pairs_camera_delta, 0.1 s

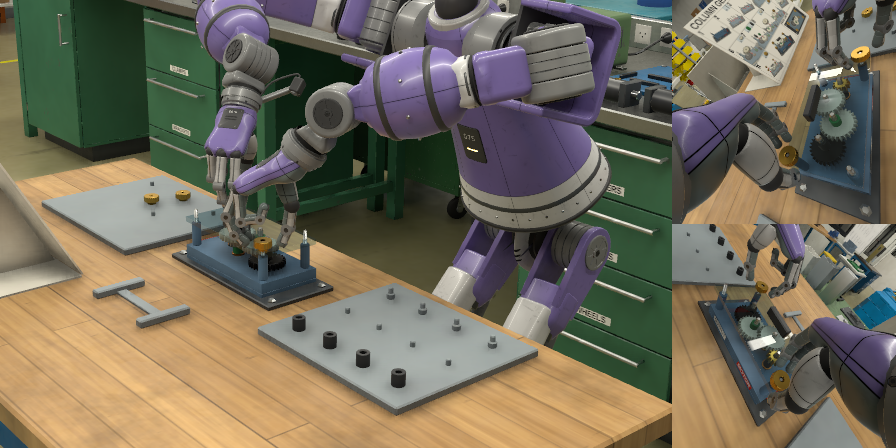R -156 -45 1766, -1 94 35, -30 33 -90, 35, tips 15 21 124, 24 71 125, 6 71 125, -10 40 66. L -103 18 1592, -1 94 34, 98 8 -17, 37, tips 16 -21 124, 24 -73 125, 6 -72 125, -10 -40 66. Base. Camera 662, 1 -94 -34

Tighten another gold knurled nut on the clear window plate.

R: position x=+1 y=+2 z=+2 rotation rx=+0.6 ry=-12.5 rz=-5.2 grip=-8 thumb thumb_x=+0 thumb_y=+1 thumb_z=+0 index index_x=+0 index_y=-1 index_z=+0 middle middle_x=+0 middle_y=-1 middle_z=+0 ring ring_x=+0 ring_y=+0 ring_z=+1 | L: position x=+0 y=+0 z=+0 thumb thumb_x=+0 thumb_y=+0 thumb_z=+0 index index_x=+0 index_y=+0 index_z=+0 middle middle_x=+0 middle_y=+0 middle_z=+0 ring ring_x=+0 ring_y=+0 ring_z=+0 | base forward=+0 left=+0 turn_left=+0.0
